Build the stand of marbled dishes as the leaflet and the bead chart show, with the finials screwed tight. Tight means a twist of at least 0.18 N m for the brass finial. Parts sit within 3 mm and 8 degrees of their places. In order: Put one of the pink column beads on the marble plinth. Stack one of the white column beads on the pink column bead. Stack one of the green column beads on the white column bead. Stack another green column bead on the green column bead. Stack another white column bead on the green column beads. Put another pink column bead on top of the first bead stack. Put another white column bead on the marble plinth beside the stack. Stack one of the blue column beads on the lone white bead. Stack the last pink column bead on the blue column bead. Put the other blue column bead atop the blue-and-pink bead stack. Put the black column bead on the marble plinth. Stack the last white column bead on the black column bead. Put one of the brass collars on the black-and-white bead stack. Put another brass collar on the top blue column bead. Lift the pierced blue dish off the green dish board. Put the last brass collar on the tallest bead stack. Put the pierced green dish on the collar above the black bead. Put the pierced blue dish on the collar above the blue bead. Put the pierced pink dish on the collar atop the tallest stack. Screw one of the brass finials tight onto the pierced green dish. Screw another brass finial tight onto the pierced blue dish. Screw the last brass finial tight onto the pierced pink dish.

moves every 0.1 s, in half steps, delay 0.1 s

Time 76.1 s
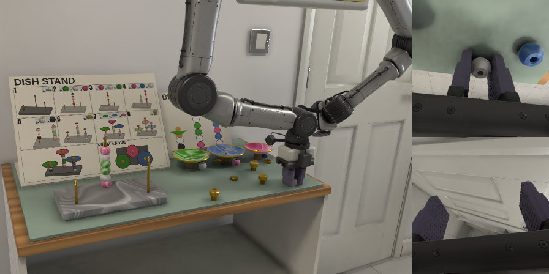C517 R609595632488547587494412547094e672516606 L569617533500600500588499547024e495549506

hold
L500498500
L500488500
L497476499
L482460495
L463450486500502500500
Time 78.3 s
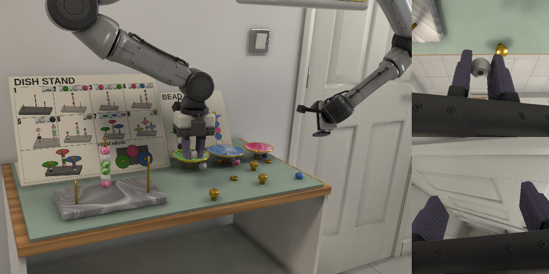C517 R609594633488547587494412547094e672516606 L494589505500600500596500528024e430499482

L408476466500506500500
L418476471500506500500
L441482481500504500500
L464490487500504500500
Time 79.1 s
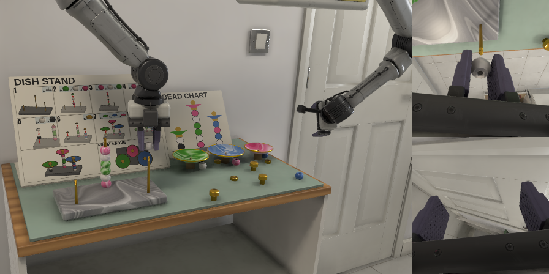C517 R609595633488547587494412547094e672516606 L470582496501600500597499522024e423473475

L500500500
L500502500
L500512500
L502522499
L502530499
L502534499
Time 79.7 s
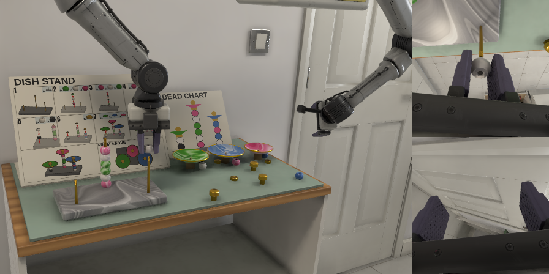C517 R609595632488547587494412547094e672516606 L470585496501600500597499522024e423475476

L500534500497500499500
L500530500493500500500
L499526498482500497500
L501524497470500493500
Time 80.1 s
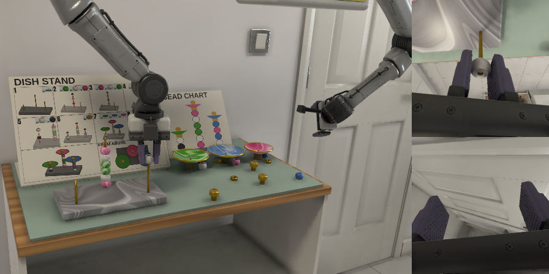C517 R609595632488547587494412547094e672516606 L470592496501600498597499523024e424481477

L501520497464500492500
L501520497461500491500e496532538
L500520496461500491500e498536542
L501520497462500493500e499538540
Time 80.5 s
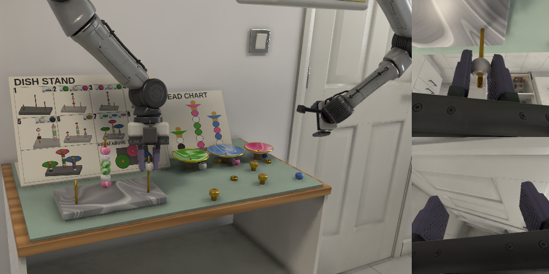C517 R609595632488547587494412547094e672516606 L470596495506597475597500523024e424488483

L501518497462500493500e503538538
L501518497464500492500e504538540
L501528497474500493500
L501538497485500498500
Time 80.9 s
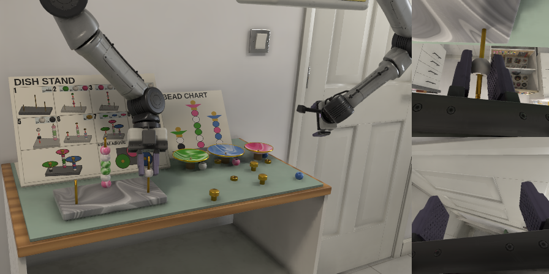C517 R609594633488547587494412547094e672516606 L471600495512586450597500523024e424495491

L499538498493500500500
L499532498
L500518500
hold
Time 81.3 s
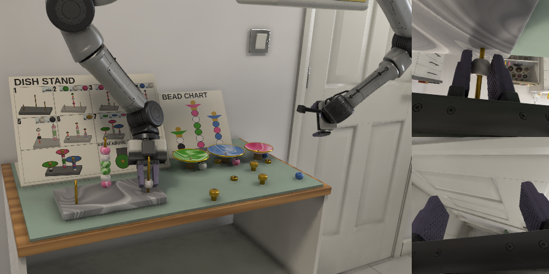C517 R609594633488547587494412547094e672516606 L471607495513582444597500523024e426502496

hold
hold
L500500500500500500517
hold
hold
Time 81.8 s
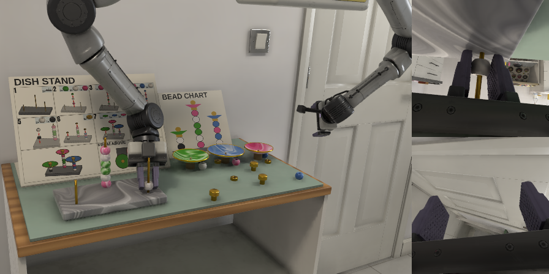C517 R609595632488547587494412547094e672516606 L471608495513582444597500523024e426503496

hold
hold
hold
L500494500
L500482500
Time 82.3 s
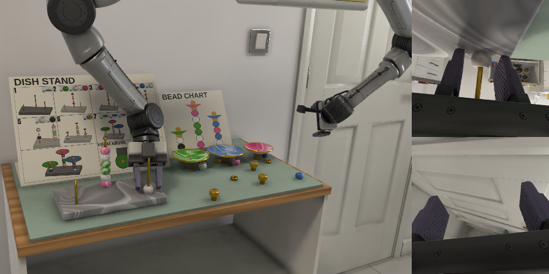C517 R609595632488547587494412547094e672516606 L471608495513582444597500523041e426503496

L498460501
L498436501
L497414499
L496400498
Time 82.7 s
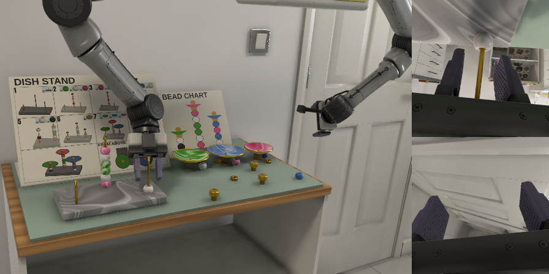C517 R609595633488547587494412547094e672516606 L471600495513582444597500523041e424497493

L504404500502498499500
L519422507503498501500
L543456520506498501500
L571492534509496504500
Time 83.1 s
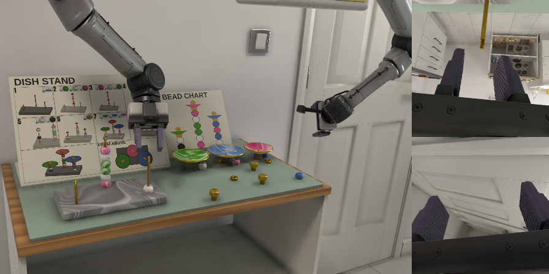C517 R608595632488547587494412547094e672516606 L472581495513583445597500523041e421484486

L590518542515494505500e516570540
L598528547515492505500
L598530547515492505500
L600528546515494505500
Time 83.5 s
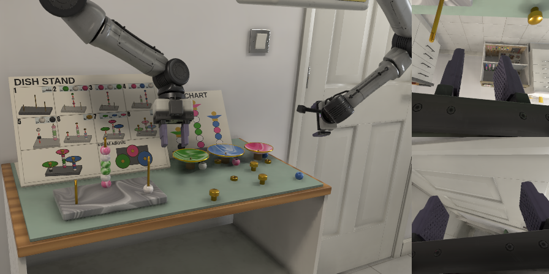C517 R609594633488547587494412547094e672516606 L488583503512588453596501527041e424496493

L600526546516494507500
L600526551516492507500
L602526549517492504500e566588546
L602526549517494504500
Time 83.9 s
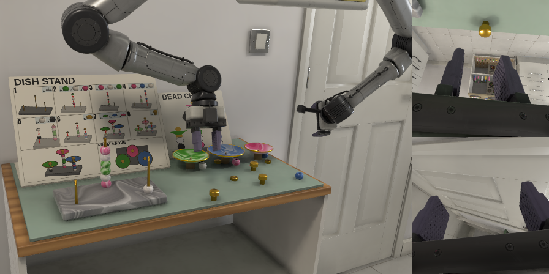C517 R608595632488547587494412547094e672516606 L509588513510593464595502532041e435516501

L601524545515494505500
L599524542515494505500
L597524541516494507500e587564533
L594524545516492507500e588556535
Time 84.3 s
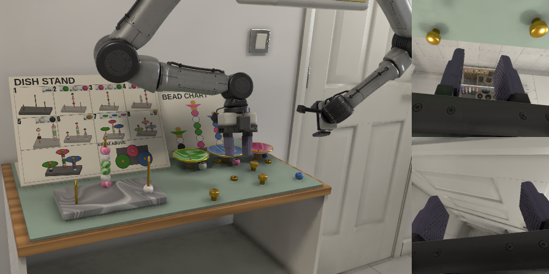C517 R609595632488547587494412547094e672516606 L530594523508596475593501537041e451532509

L595526549516492507500e592550534
L595526549517494504500e595544530
L595526546517494504500e595538530
L595524546515494505500e599532530
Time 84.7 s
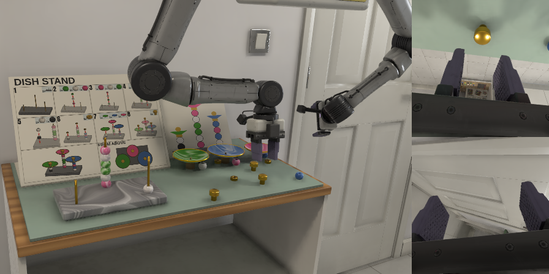C517 R609595633488547587494412547094e672516606 L550599533505599486591501541041e470543516

L594524545515494505500e598524528
L588522542515494505500e594518526
L570518532512494504500e577510520
L549510521508496502500
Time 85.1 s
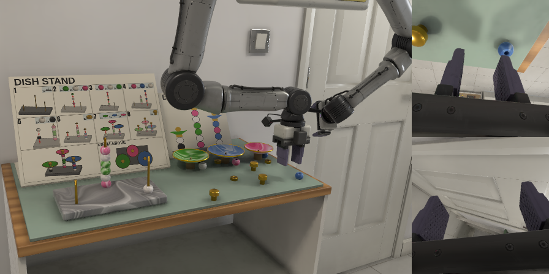C517 R609595633488547587494412547094e672516606 L569604542501600497589500546041e491549522

L526504512
L509502504
hold
hold
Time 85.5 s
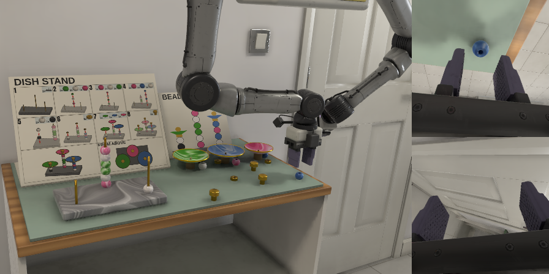C517 R609595632488547587494412547094e672516606 L576606545500600500588499547041e498549524

L500500500
L500502500
L500510500
L502520499
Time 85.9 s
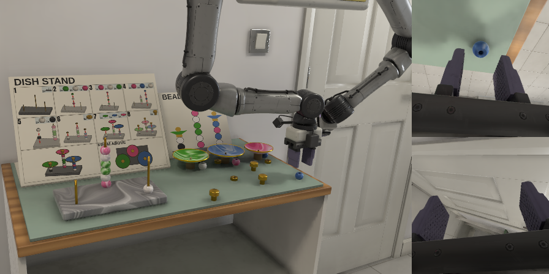C517 R609595632488547587494412547094e672516606 L576606545501600500588499547041e498549524

L502536499
L502546499
L500542500
L502528499
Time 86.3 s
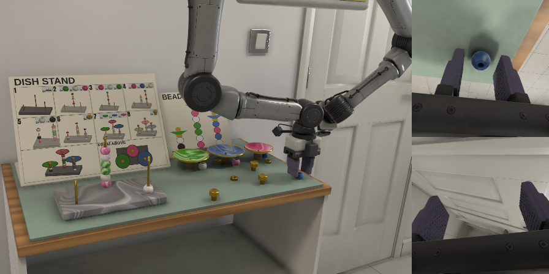C517 R609595632488547587494412547094e672516606 L576614545500600500588499547041e500549524

L502514499
hold
hold
L500498500500500500460
hold
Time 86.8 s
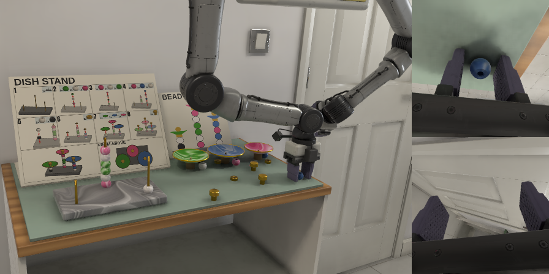C517 R609595632488547587494412547094e672516606 L577617545501600500588499547041e501550523

hold
hold
hold
hold
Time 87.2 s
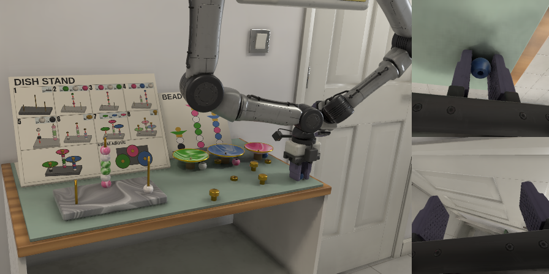C517 R609595632488547587494412547094e672516606 L577617545501600500588499547024e501550523

R500498500500500500460
R499488498500500500460 L500488500e495500508
R494480494500500500460 L498474501
R476480477500498500460 L490462499500502500500
R454486453500494500460 L479456492500506500500
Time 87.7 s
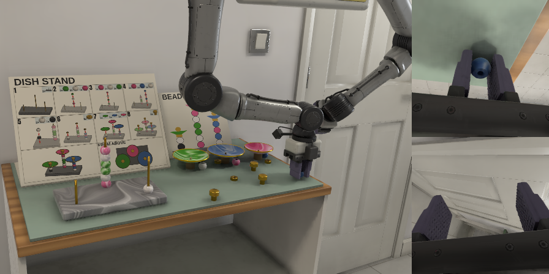C517 R608592632488547587494412547081e673516606 L577614545501600501588499547024e500550524

R432496434500492500460 L456462478501512502500
R423506426502490499463e459552472 L435474468501520502500e429490492
R420512421503490501500e450556470 L415480459498524501500e409484491
R421512422501490502500 L401478456498528501500e397476489
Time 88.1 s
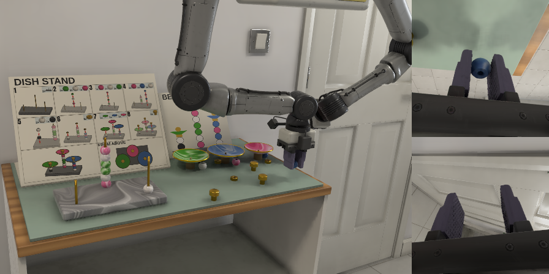C517 R596591620484547587491412546045e668523601 L569606541500600501592499539024e490549522

R423512423500490500500 L396476452500528500500e392468483
R422510424500490500500 L396478452500528500500e394462482
R420508425501490502500 L398478451500528500500e398456481
R422508424501490502500 L400476454500528500500e405450480
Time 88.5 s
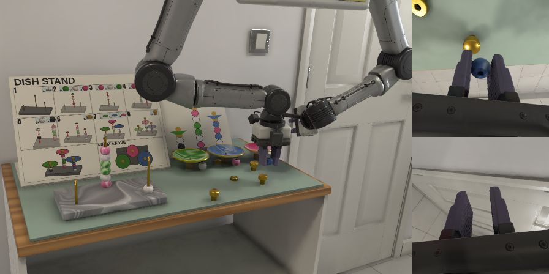C517 R580593604478546586488411545026e657534594 L548601531501600501598499520024e468542519

R424508425500490500500 L400476454500528500500e405442477
R424508425500490500500 L398476453498530501500e408434473
R422510424500490500500 L396476454498530501500e408426470
R418512422502490499500 L396476454500528500500
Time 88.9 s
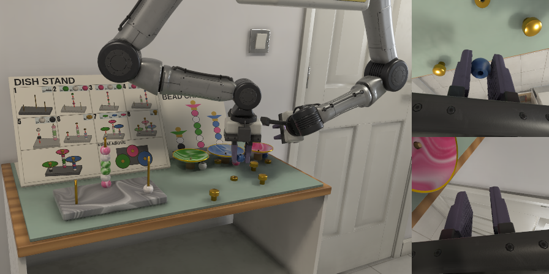C517 R564595588471546584486411543026e644542585 L527596522501600500600499499024e448530514

R419512423501490502500 L398476453500528500500e421412438
R423510423501490502500 L401474451500528500500e431406428
R426510424500490500500 L401474451500528500500e442398418
R426510424500490500500 L399476452501528502500e451392422
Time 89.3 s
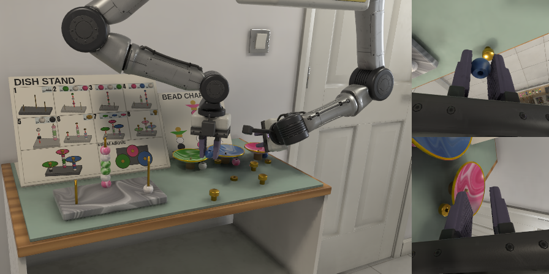C517 R547597572465544583483410541026e629548574 L505591512501600500598499479024e431512503

R433516431500490500500 L400476449500528500500e462386420
R447524441500492500500 L402478453500528500500
R466528465500494500500 L407478457500526500500
R486526485 L418480464501524502500
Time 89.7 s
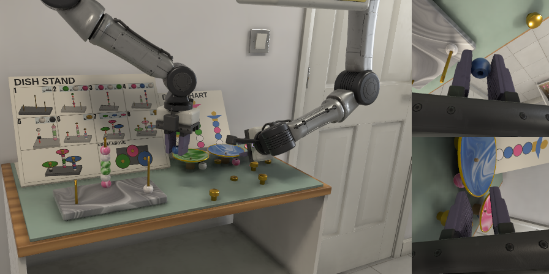C517 R533601557460544580480410539026e615550563 L485586502501600500591499459024e422489487

R499518498 L440486476500518500500
L463492486500510500500
L483496492500504500500
hold
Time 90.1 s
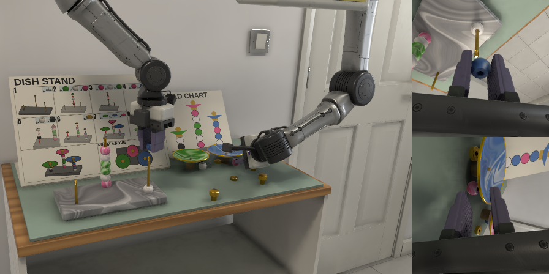C517 R531605555459544580480410539026e612550561 L471583496501600500585499448024e421475479

L500500500
hold
L501502502
R495504508 L501512502
R491508515500498500500 L499522503
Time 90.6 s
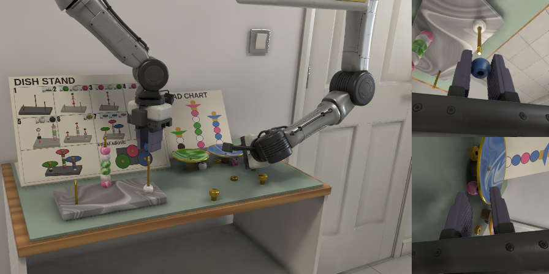C517 R531605555459544580480410539026e612550561 L471583496501600500585499447024e421474479

R485512526 L498528504
R483514529 L498530501
R484514527 L499532498
R488512519 L499530498497500502500
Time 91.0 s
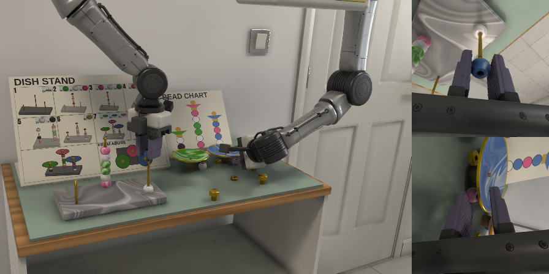C517 R529607560458544579479410539026e610550563 L471588496501600500585499447024e421479481

R495506508 L500526500486500509500
R498502504 L497522499475500516500
L497520499470500519500
L498520497468500520500
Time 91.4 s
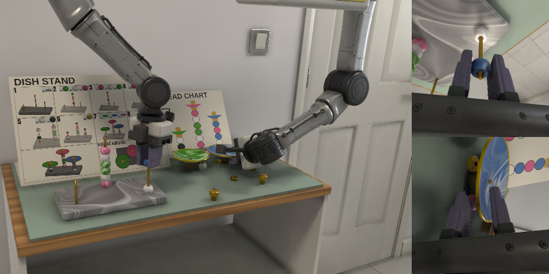C517 R527608562458544579479410539026e608550564 L470594496495599491585499447024e422486486

L498520497470500519500e507552552
L499518498470500519500
L499518498468500520500
L499518498470500519500
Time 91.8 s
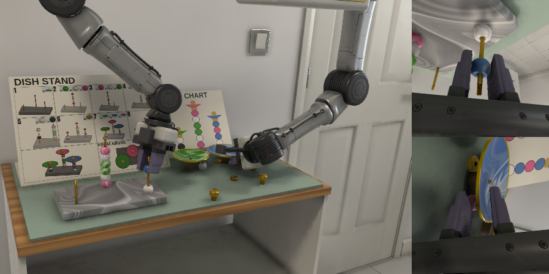C517 R527608562458544579479410539026e608550564 L470598495482593469585499447024e423496496

L500522500475500516500
L500526500481502514500
L501530502
L501528502
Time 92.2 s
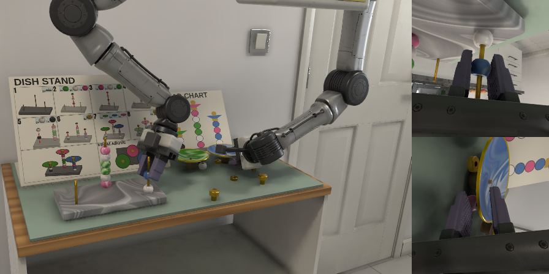C517 R527608562458544579479410539026e608550564 L470602495471583452585500447023e427506505

L501518502
hold
hold
hold
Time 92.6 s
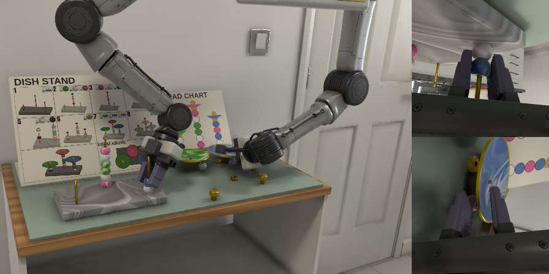C517 R527608562458544579479410539026e608550564 L470606495469582452585500447023e429509507

R500500500500500500474 L501500502500498500517
hold
hold
hold
hold
